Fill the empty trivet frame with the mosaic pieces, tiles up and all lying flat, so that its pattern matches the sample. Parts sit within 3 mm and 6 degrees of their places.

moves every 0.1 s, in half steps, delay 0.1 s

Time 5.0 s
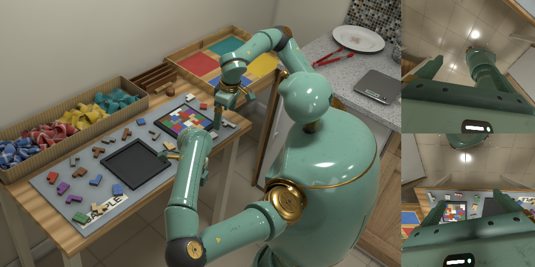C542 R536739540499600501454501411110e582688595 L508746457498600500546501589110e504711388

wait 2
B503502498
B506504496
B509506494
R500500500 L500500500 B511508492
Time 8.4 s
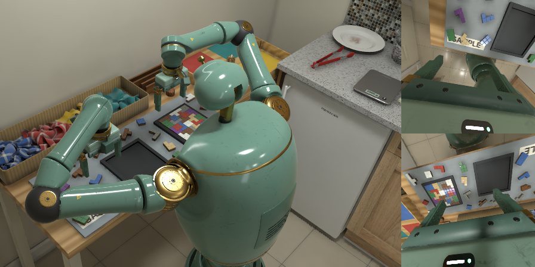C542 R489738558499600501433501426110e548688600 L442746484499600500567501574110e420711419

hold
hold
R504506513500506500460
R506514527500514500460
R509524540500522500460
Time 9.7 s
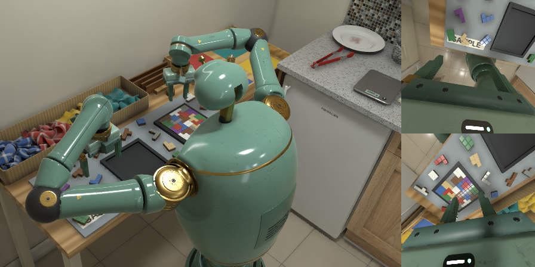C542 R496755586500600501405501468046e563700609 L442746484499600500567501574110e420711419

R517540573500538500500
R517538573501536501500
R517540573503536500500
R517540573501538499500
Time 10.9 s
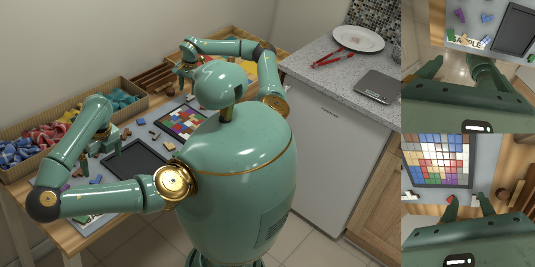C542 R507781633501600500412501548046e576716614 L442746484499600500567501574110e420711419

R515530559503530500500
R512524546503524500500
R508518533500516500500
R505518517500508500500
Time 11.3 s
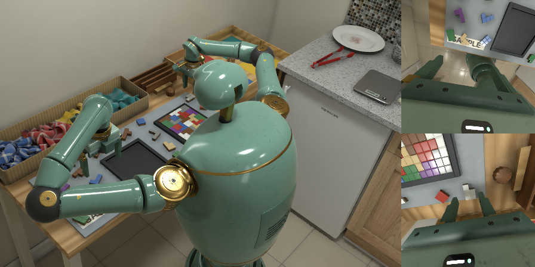C542 R510787645502600500424501565046e574721614 L442746484499600500567501574110e420711419

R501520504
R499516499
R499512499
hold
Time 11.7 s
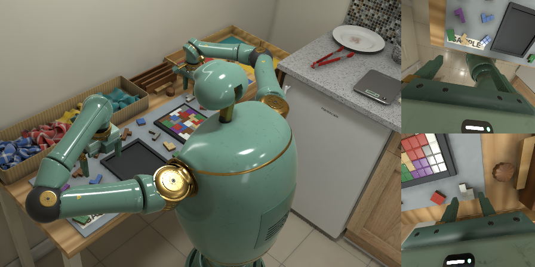C542 R510791646502600500425501566046e574722615 L442746484499600500567501574110e420711419

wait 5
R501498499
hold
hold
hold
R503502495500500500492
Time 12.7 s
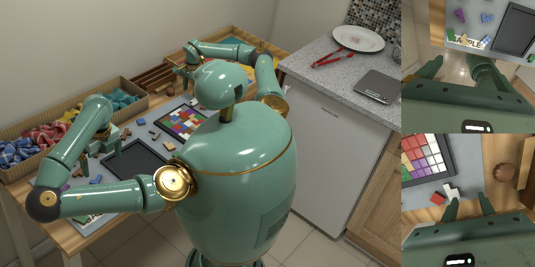C542 R510791646502600500425501566046e574723615 L442746484499600500567501574110e420711419

R506504486
R511508477500498500500
R513510470500496500500
R514510468500496500500
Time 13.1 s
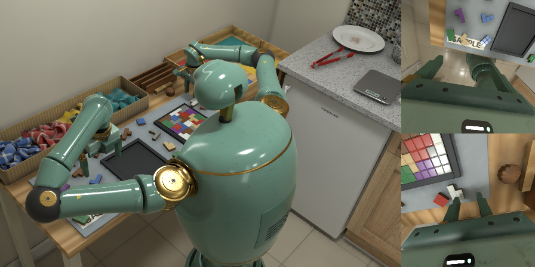C542 R512793641502600501424501565038e577723615 L442746484499600500567501574110e420711419

R512510468500496500500
R509508474
R507506481500498500500
R505510490
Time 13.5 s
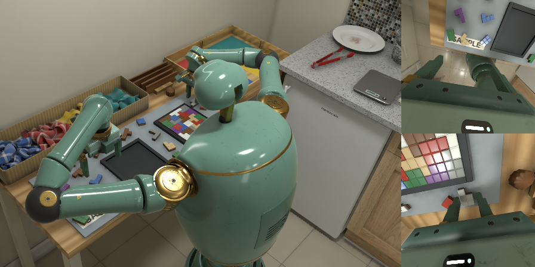C542 R513795636502600501423501563038e580724614 L442746484499600500567501574110e420711419

R503516497
R500514500
R500508500
R501504499
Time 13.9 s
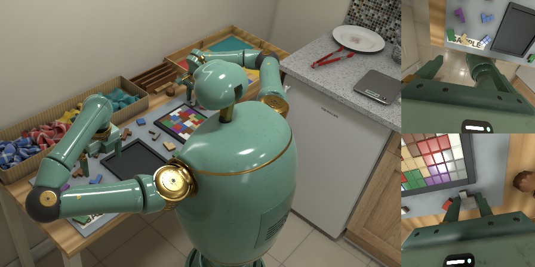C542 R514798636502600501422501563038e580725614 L442746484499600500567501574110e420711419

hold
hold
hold
R500498500500500500497
R500500500500500500497
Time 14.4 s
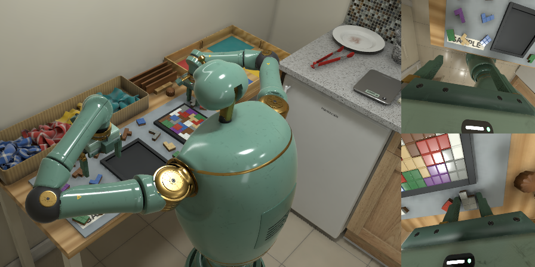C542 R514798636502600501422501563038e580725614 L442746484499600500567501574110e420711419

R501500499500500500497
hold
R501498499500500500497
hold
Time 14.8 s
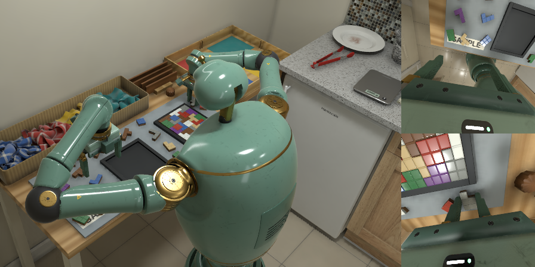C542 R514798636502600501422501563031e580725614 L442746484499600500567501574110e420711419

R500498500500500500497
hold
R500500500500500500497
R501500499500500500497
R501500499500500500497
R501498499500500500497
R500498500500500500497
R500498500500500500497
R500500500500500500497
R501496499500500500497
